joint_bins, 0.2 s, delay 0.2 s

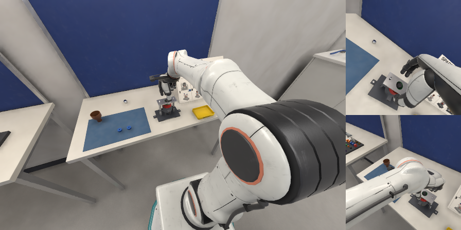R joints 0 -7 110 -6 46 -22, 598 31 152, 0 -1 -100, 99 11 0, 77, tips 21 17 177, 34 115 178, 9 115 178, -14 57 93, -30 55 85. Torso joints 364. Camera 19 136 592, 68 -17 -72, -25 -97 0

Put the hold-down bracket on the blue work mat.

128 129 131 130 124 128 129 128 129 127 128 127 128 128 128 128 128 128 128 128 128 128 128
